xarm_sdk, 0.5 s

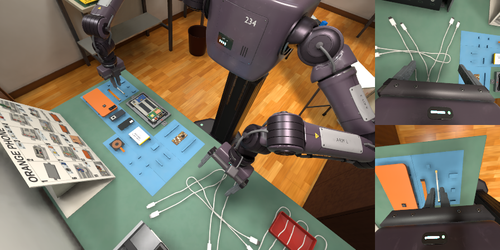R 396 -422 41, 1 0 -100, -100 -1 -1, 12. L 451 223 126, 39 -15 -91, -3 -99 15, 110. Base. Camera 676 269 719, -43 -35 -83, -69 72 6
right.set_servo_cartesian([395.6, -422.0, 41.0, -179.6, -0.1, -89.2])
right.set_gripper_position(90)
left.set_servo_cartesian([450.9, 222.7, 125.7, 170.5, -23.2, 2.1])
left.set_gripper_position(850)
base.move(0.0, 0.0, 0.0)

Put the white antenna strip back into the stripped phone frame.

right.set_servo_cartesian([395.7, -422.1, 22.3, -179.6, -0.1, -89.2])
left.set_servo_cartesian([450.8, 222.7, 125.8, 170.4, -23.2, 2.1])
